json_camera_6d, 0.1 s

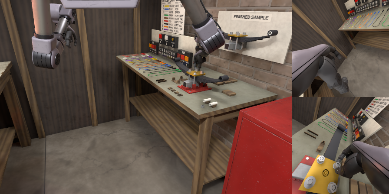R 343 -191 1301, 0 92 39, -22 -38 90, 5, tips 14 32 124, 22 60 125, 5 44 65, -12 42 58, -27 39 53. L -448 -307 1187, 1 91 41, 0 41 -91, 38, tips 15 -10 115, 24 -82 117, 5 -43 74, -11 -40 66, -27 -38 59. Base. Camera 1353, -1 -91 -41
{"right": {"position": [0.343, -0.191, 1.301], "rotation": [-0.975, 0.086, -0.203, -0.221, -0.384, 0.897], "gripper": 0.005, "thumb": [0.014, 0.032, 0.124], "index": [0.022, 0.060, 0.125], "middle": [0.005, 0.044, 0.065], "ring": [-0.012, 0.042, 0.058], "little": [-0.027, 0.039, 0.053]}, "left": {"position": [-0.448, -0.307, 1.187], "rotation": [1.000, -0.006, -0.002, 0.001, 0.415, -0.910], "gripper": 0.038, "thumb": [0.015, -0.010, 0.115], "index": [0.024, -0.082, 0.117], "middle": [0.005, -0.043, 0.074], "ring": [-0.011, -0.040, 0.066], "little": [-0.027, -0.038, 0.059]}, "base": [0.000, 0.000, 0.000]}

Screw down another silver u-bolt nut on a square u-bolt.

{"right": {"position": [0.341, -0.190, 1.299], "rotation": [-0.969, -0.105, 0.223, 0.246, -0.395, 0.885], "gripper": 0.000, "thumb": [0.017, 0.042, 0.121], "index": [0.021, 0.051, 0.123], "middle": [0.005, 0.045, 0.064], "ring": [-0.012, 0.042, 0.056], "little": [-0.027, 0.040, 0.052]}, "left": {"position": [-0.449, -0.308, 1.187], "rotation": [1.000, -0.005, -0.001, 0.001, 0.416, -0.910], "gripper": 0.038, "thumb": [0.016, -0.010, 0.115], "index": [0.024, -0.082, 0.117], "middle": [0.005, -0.043, 0.074], "ring": [-0.011, -0.040, 0.066], "little": [-0.027, -0.038, 0.059]}, "base": [0.000, 0.000, 0.000]}
